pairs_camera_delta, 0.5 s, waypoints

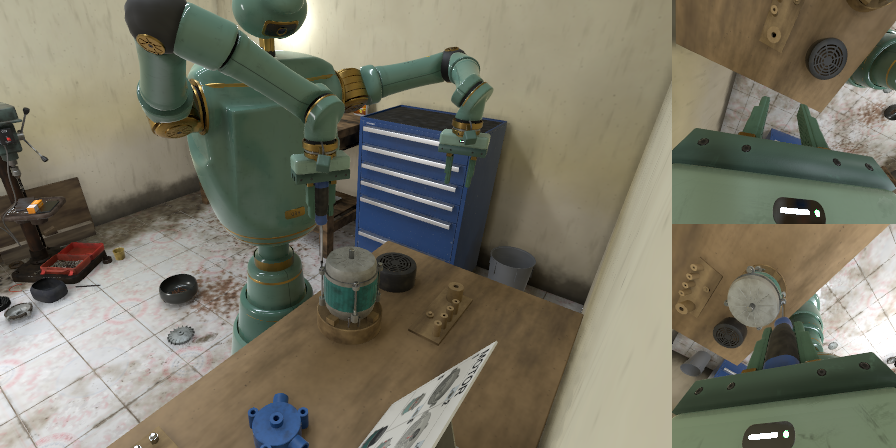R -32 -29 829, -1 88 47, -94 14 -30, 29. L 308 -111 996, -1 88 47, -91 -20 36, 40. Base. Camera 676, 1 -88 -47

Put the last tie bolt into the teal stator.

R: position x=+1 y=-1 z=-2 rotation rx=+0.7 ry=-45.8 rz=-24.3 grip=-10 | L: position x=+0 y=+0 z=+0
